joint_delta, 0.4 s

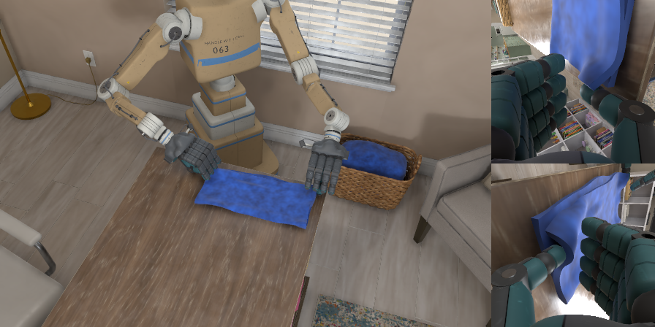R joints 11 58 104 87 -50 -27, 607 -340 835, 65 54 -53, 46 27 85, 19, tips 0 -24 180, 43 21 183, 14 21 183, -14 21 183, -43 21 183. L joints 65 7 38 52 -48 -47, 873 -8 835, 62 -61 -49, -35 35 -87, 19, tips 0 24 180, 43 -21 183, 14 -21 183, -14 -21 183, -43 -21 183. Torso joints 366. Camera 1728 -751 2145, -61 31 -73, 45 89 0

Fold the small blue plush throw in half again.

R469538504549530475500t500499500i500500500m500500500r500500500l500500500 L514518464536502466501t500501500i500501500m500500500r500499500l500501500
